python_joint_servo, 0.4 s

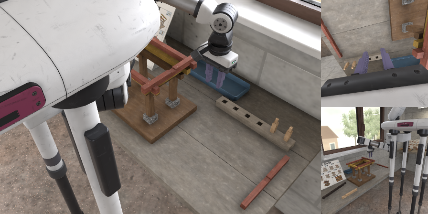R joints -58 107 93 127 78 78 -68, 622 -39 258, 0 0 -100, -1 100 0, 32. Torso joints 686. Base. Camera -30 -476 925, 48 51 -72, 72 -69 -1
arm.servo_j([-1.008, 1.869, 1.620, 2.211, 1.354, 1.360, -1.182])
arm.gripper.move(0.032)
torso.move(0.686)
base.move(0.000, 0.000, 0.000)

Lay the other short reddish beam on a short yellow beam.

arm.servo_j([-0.735, 1.801, 1.736, 2.128, 1.457, 1.311, -1.370])
torso.move(0.685)
